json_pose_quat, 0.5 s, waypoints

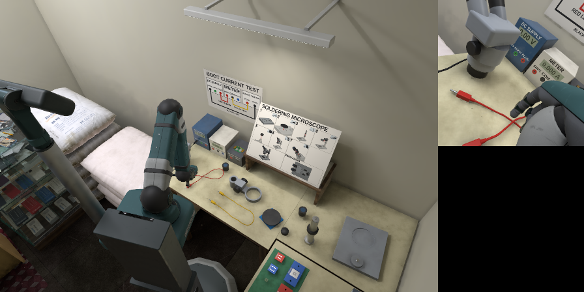R 432 67 897, 1 15 -99, 100 -8 0, 47, tips 15 5 122, 15 91 125, 6 43 74. Base. Camera -416 -466 2156, 64 26 -72, 28 -96 -9
{"arm": {"position": [0.432, 0.067, 0.897], "rotation": [0.052, -0.732, -0.678, -0.052], "gripper": 0.047, "thumb": [0.015, 0.005, 0.122], "index": [0.015, 0.091, 0.125], "middle": [0.006, 0.043, 0.074]}, "base": [0.000, 0.000, 0.000]}

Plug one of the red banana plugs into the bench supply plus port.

{"arm": {"position": [0.435, 0.076, 0.889], "rotation": [-0.016, -0.645, -0.764, -0.015], "gripper": 0.017, "thumb": [0.017, 0.026, 0.106], "index": [0.017, 0.069, 0.108], "middle": [0.006, 0.043, 0.073]}, "base": [-0.001, 0.000, 0.001]}
